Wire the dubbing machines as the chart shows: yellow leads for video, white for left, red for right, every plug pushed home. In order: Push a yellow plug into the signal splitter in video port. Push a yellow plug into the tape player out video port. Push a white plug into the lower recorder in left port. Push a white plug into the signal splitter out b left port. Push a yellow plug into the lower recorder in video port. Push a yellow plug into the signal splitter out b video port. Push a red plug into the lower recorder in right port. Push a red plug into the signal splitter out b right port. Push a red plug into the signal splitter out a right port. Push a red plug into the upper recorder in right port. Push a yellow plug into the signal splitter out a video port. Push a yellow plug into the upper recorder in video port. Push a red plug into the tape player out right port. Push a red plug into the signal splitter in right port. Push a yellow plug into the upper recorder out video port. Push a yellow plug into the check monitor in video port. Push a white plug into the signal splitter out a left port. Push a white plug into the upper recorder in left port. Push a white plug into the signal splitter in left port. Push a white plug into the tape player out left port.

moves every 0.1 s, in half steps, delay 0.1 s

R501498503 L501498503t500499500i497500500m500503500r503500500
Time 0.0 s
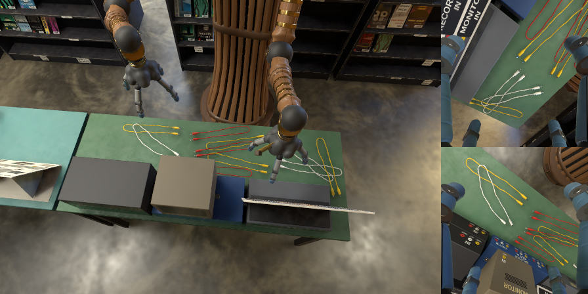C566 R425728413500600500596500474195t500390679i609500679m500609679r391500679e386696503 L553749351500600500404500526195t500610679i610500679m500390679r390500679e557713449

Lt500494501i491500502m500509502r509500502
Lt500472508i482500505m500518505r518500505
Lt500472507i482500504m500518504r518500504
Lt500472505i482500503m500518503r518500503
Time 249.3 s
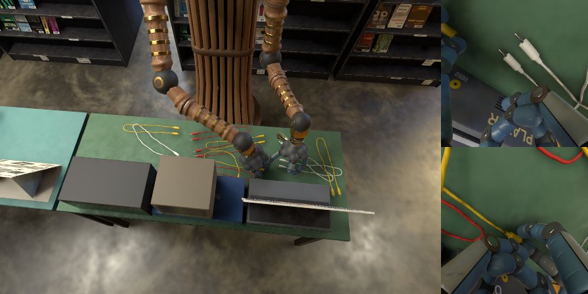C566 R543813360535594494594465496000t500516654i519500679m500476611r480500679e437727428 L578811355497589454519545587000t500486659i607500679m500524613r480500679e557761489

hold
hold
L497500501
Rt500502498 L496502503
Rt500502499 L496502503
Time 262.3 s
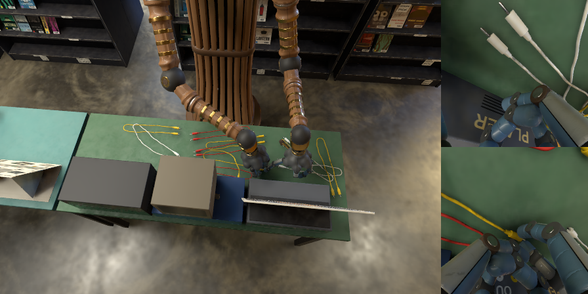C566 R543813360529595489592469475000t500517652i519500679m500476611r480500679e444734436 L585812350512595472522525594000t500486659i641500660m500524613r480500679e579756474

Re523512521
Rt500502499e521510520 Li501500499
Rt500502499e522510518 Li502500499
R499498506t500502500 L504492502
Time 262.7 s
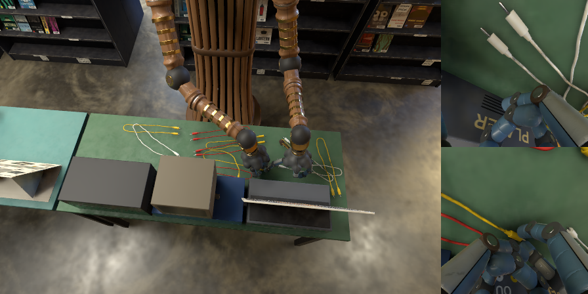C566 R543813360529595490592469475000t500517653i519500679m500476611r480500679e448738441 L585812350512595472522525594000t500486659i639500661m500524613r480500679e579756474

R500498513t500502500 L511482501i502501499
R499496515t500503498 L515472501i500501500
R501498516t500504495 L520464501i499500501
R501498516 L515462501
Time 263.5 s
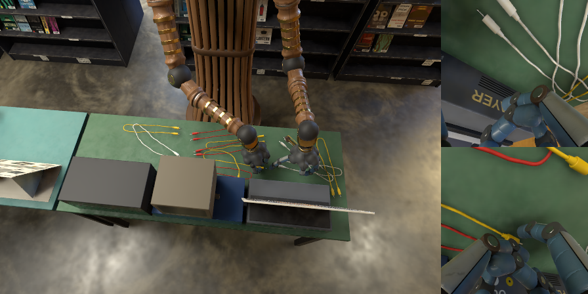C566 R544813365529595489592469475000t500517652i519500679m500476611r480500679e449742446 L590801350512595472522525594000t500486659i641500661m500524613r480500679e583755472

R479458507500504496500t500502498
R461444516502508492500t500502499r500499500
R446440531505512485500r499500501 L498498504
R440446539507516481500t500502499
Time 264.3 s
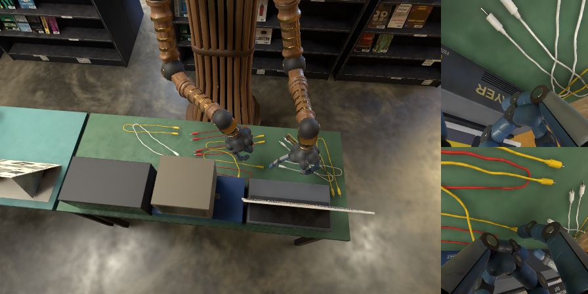C566 R528795375545588488578454458000t500516655i519500679m500476611r480499679e437754468 L589798350512595472522525594000t500486659i641500661m500524613r480500679e583755472

R468488533510522476500t500504495 L474496521507498504500
R468488533510522476500 L465496525507498504500
R469488536508520475500t500504494 L464494527510498503500
R471490535508522475500 L462496528510498503500
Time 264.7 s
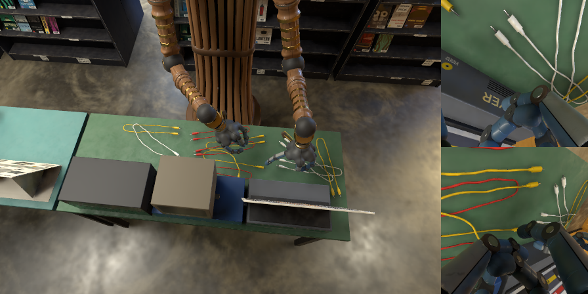C566 R521792382559580485560445443000t500516654i519500679m500476611r480499679e435759484 L584797355510597477520521596000t500486659i641500661m500524613r480500679e582755472

R475490532508522475500 L460494527509498504500
R478492531508520475500 L459494529511498505500
R478492531510520476500 L462496528511498505500
R480492530510522476500t500502498 L462496528509500504500
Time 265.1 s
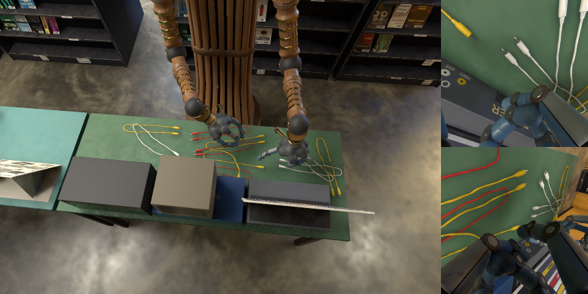C566 R516790389570569479539439431000t500517652i519500679m500476611r480500679e437762502 L575796361507598484518515597000t500486659i641500661m500524613r480500679e579756472

R481494529507522477500t500502499 L462494528510498503500e501498494
R486494529507520477500 L462494528510498503500
R488496528508522475500t500502500 L463494524509498504500
R490496529508522475500t500502500 L464494522509498504500
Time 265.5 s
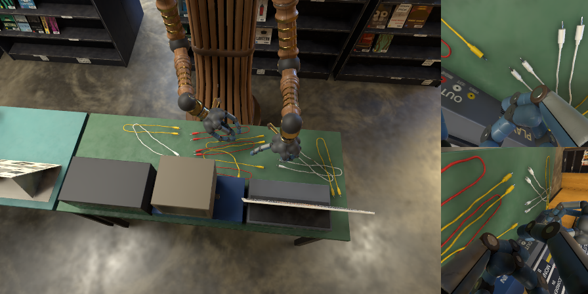C566 R512788395577557471516440422000t500517653i519500679m500476611r480500679e441762517 L567796367505599491516509598000t500486659i641500661m500524613r480500679e577756472

R492498530508522475500t500502500 L469494522509498504500
R494498526507520477500t500503498 L473496518507500504500
R499498524506518479500t500504495e504488551 L476496517505500503500
R501500521504516482500e493490541 L479498514505500503500
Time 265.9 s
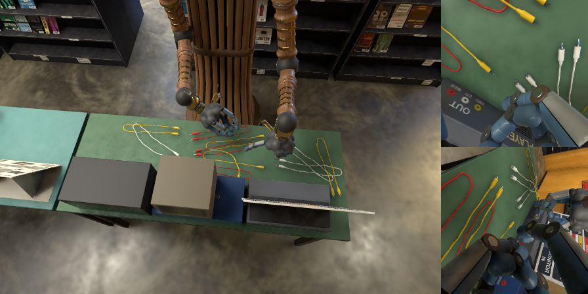C566 R511787400581545462492444417000t500515656i519500679m500476611r480500679e446759531 L560795371502600497515503599000t500486659i641500661m500524613r480500679e576756471

R501502516503512486500t500504494 L482498513
R500500509503508490500e496496516 L488498510504498502500
R500498504 L493498505
L497498501500500500500
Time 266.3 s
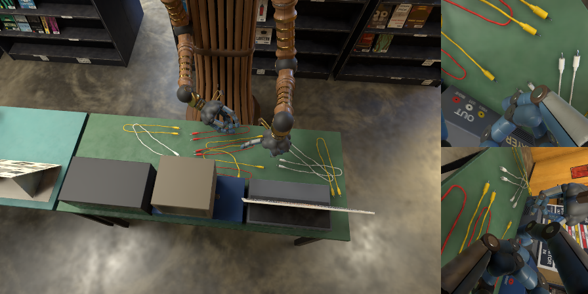C566 R511787403581537455478449417000t500517652i519500679m500476611r480500679e445757538 L556795374500600500514500599000t500486659i641500661m500524613r480500679e575756471

Rt500502498
Rt500502499 Lt500501499i503500498m500498512r487500505
Lt500526505i505500497m500471543r415500503
Rt500502499 Lt500530504m500465544r379500480
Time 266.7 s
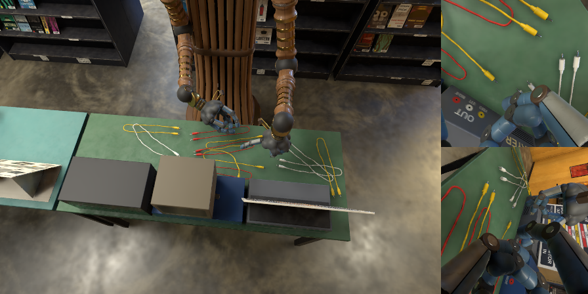C566 R511787403581537455478449417000t500517652i519500679m500476611r480500679e445757538 L556795373500600500514500599000t500487660i641500660m500524614r478500680e575756471

Rt500502499 Lt500526501i502500499m500460537
Rt500502500 Lt500519499m500469517
Rt500502500 Lt500517500m500474509r482500486
Rt500503498 Lt500514506m500475513
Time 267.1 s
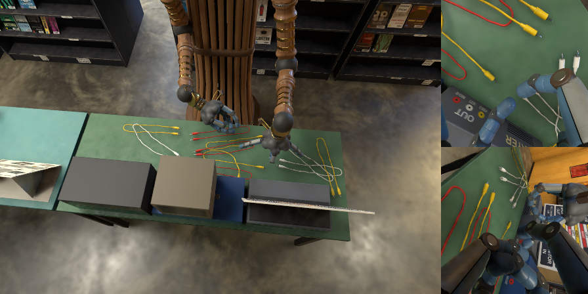C566 R511787403581537455478449417000t500516655i519500679m500476611r480500679e445757538 L556795374500600500514500599016t500521663i646500657m500485659r361500663e575756471

Rt500504495 Lt500519515m500478516
Lt500520514m500482512
Rt500504494 Lt500521508m500481507
Lt500519503m500480503
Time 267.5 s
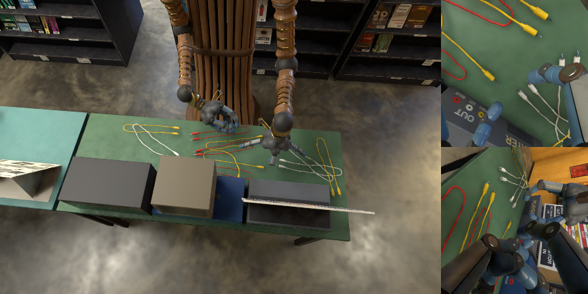C566 R511787403581537455478449417000t500516654i519500679m500476611r480500679e445757538 L556795374500600500514500599068t500545677i646500657m500457676r354500657e575756471

Lt500516500m500479502
Lt500516499m500481501
Rt500502498 Lt500517499m500482500
Rt500502499 Lt500518500m500482500
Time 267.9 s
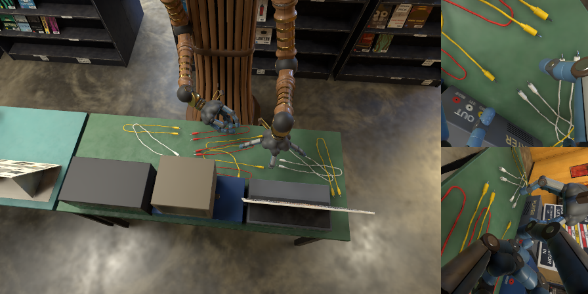C566 R511787403581537455478449417000t500517652i519500679m500476611r480500679e445757538 L556795374500600500514500599115t500567679i646500657m500433679r354500657e575756471

Lt500517500m500482500
Rt500502499 Lt500513500m500482500
Rt500502499 Lt500515500m500483500
Rt500502500 Lt500519500m500483500
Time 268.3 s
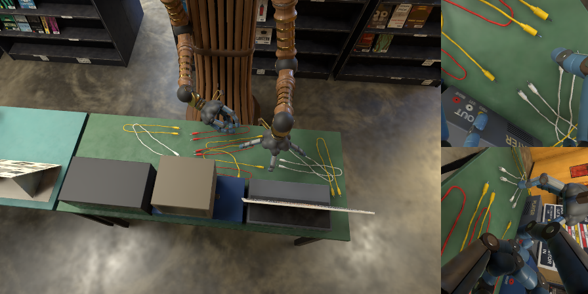C566 R511787403581537455478449417000t500517653i519500679m500476611r480500679e445757538 L556795374500600500514500599159t500589679i646500657m500410679r354500657e575756471

Rt500502500 Lt500513500m500486499
Lt500507500
Rt500504495 Lt500503500
Lt500503500
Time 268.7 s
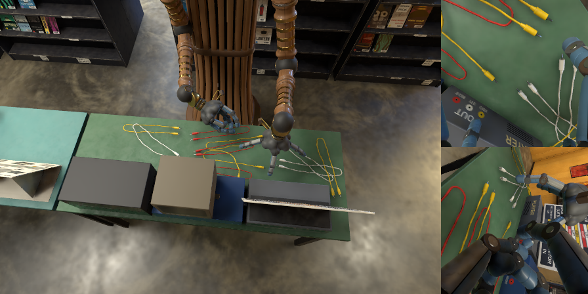C566 R511787403581537455478449417000t500515656i519500679m500476611r480500679e445757538 L556795374500600500514500599195t500607679i646500657m500392679r354500657e575756471

Rt500504494
Lt500496500m500503500
L496502503t500489500m500508500
L493508501500502500500t500488499m500512500
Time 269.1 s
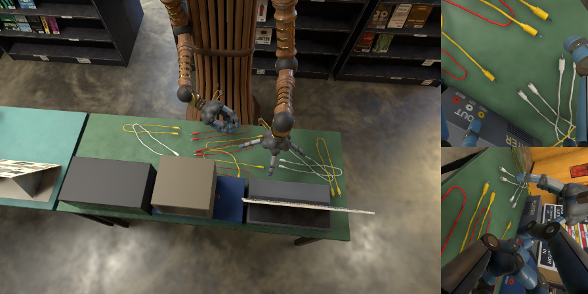C566 R511787403581537455478449417000t500517652i519500679m500476611r480500679e445757538 L556795374500600500514500599194t500607679i646500657m500393679r354500657e575756471

L489510499t500491499m500512500
Rt500502498 L487510500500502500500t500494500m500512500
Rt500502499 L487510500t500495500m500512500
L487512498500502500500t500494500m500512500
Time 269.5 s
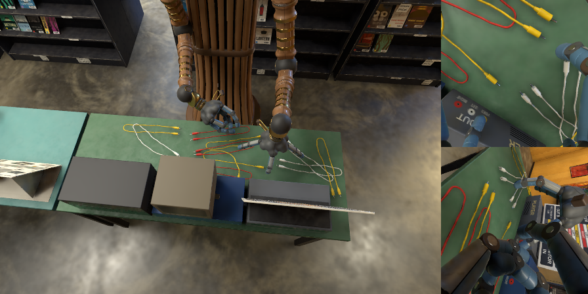C566 R511787403581537455478449417000t500517652i519500679m500476611r480500679e445757538 L554798373500600500516500599166t500594679i646500657m500409679r354500657e574756471

Rt500502500 L487512498t500493500m500512500
Rt500502500 L487512500498502499500t500492500m500512500
Rt500502500 L487510500498504499500t500492500m500512500
Rt500503498 L489510499t500492500m500512500
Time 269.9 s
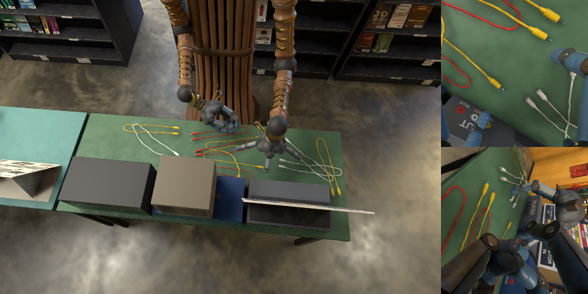C566 R511787403581537455478449417000t500516656i519500679m500476611r480500679e445757538 L551801372500600500517500598141t500585679i646500657m500424679r354500657e573757471

Rt500504495 L490510497t500492500m500512500
L489508499500502500500t500491500m500512500
Rt500504494 L491506500t500491500m500512500
L493508501t500491500m500512500
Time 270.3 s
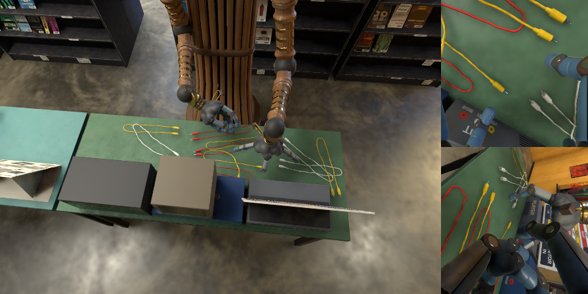C566 R511787403581537455478449417000t500517654i519500679m500476611r480500679e445757538 L549803372500600500519500598116t500574679i646500657m500438679r354500657e573756470

L494506499t500489500m500512500
L494504499500502500500t500488500m500512498
Rt500502498 L494506490t500488500m500512493
Rt500502499 L492510480t500488500m500511489
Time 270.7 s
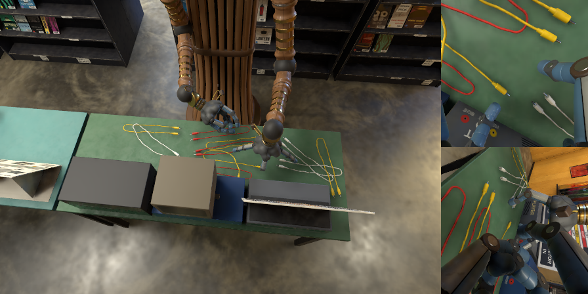C566 R511787403581537455478449417000t500517652i519500679m500476611r480500679e445757538 L548805371500600500520500598087t500560679i646500657m500453678r354500657e573756470

L491516473t500488500m500511487
Rt500502499 L491522473t500488495m500512491
Rt500502499 L491528478t500488490m500511495e512492477
Rt500502500 L492534485t500490488m500510498
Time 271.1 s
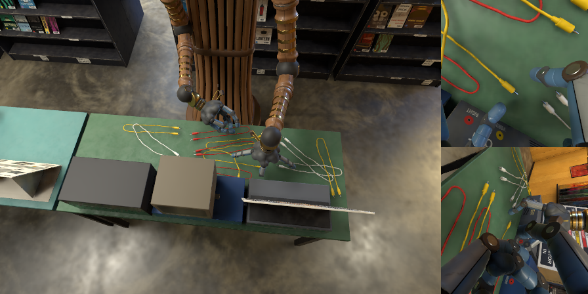C566 R511787403581537455478449417000t500517654i519500679m500476611r480500679e445757538 L546809365501600501520499598056t500544676i646500657m500468664r354500657e575754464

Rt500502500 L496534491t500488489
Rt500503498 L498532495t500489494m500504500
Rt500504495 L500526500t500492497
L498520504t500495499
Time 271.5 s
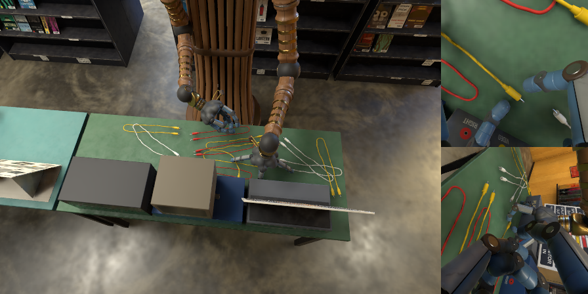C566 R511787403581537455478449417000t500515656i519500679m500476611r480500679e445758538 L546817362500600501520499598033t500529663i646500657m500476663r354500657e576753462

Rt500504494 L498510504t500496500
Lt500497500
Lt500502499i499500501m500508498r501500501
Lt500497495i494500505m500517491r504500504
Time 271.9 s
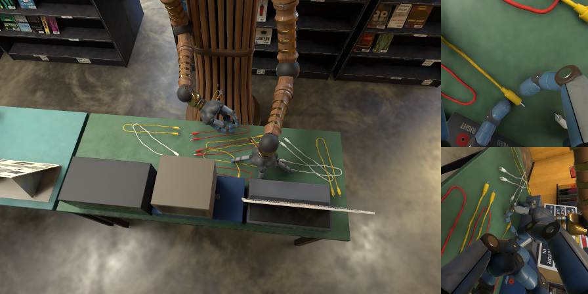C566 R511787403581537455478449417000t500517652i519500679m500476611r480500679e445758538 L546819363500600500520500598026t500524662i646500657m500478662r354500657e575754462

Rt500502498 Lt500493494i492500506m500520488r507500506
Rt500502499 L501500503t500494496i492500506m500513492r508500506
L504498502t500497499i492500506m500506498r508500506
Rt500502499 L504500502t500499501i492500506m500501502r508500506
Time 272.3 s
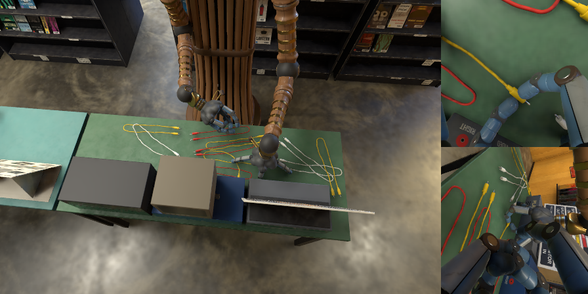C566 R511787403581537455478449417000t500517653i519500679m500476611r480500679e445758538 L546819363500600500520500598007t500521658i643500660m500494654r359500662e575754463

Rt500502499 Lt500498500m500502501r508500506
Rt500502500 Lt500497500i492500506r508500506
Rt500502500 Lm500503499r508500506
Lt500497499m500504499
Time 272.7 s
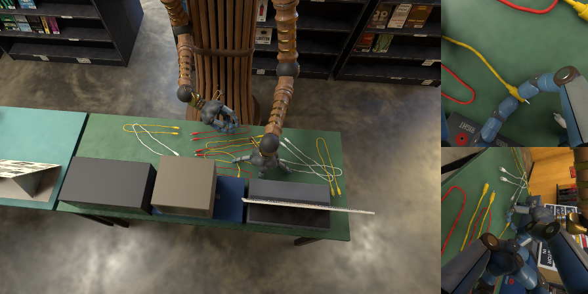C566 R511787403581537455478449417000t500516655i519500679m500476611r480500679e445758538 L546819363500600500520500598007t500520659i641500661m500494657r362500664e575754463

Rt500504495 Lt500496498i492500506r508500506
hold
Rt500504494 Lm500505497
L499504502i492500506r508500506
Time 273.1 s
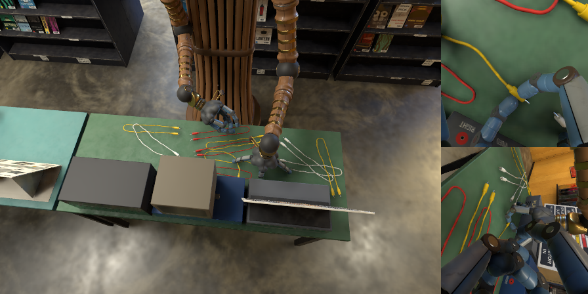C566 R511787403581537455478449417000t500516654i519500679m500476611r480500679e445758538 L546819363500600500520500598006t500520660i640500662m500494658r363500665e575754462

L499498502t500496498
L499492502
L499486502i492500506
Rt500502498 L498482504t500495498i492500505
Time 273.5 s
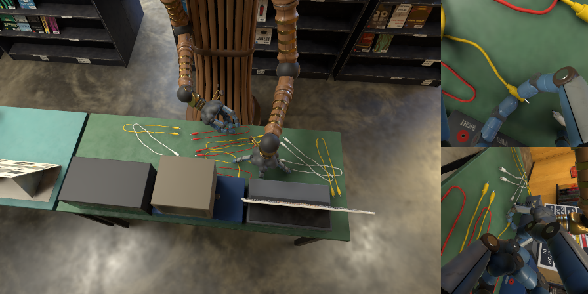C566 R511787403581537455478449417000t500517652i519500679m500476611r480500679e445758538 L546817363500600500520500598006t500520660i636500665m500494658r368500669e575754462

Rt500502499 L500480504i492500505
L500480504i492500505m500506496
Rt500502500 L500486504t500495497i492500505m500507496
Rt500502500 Li491500505
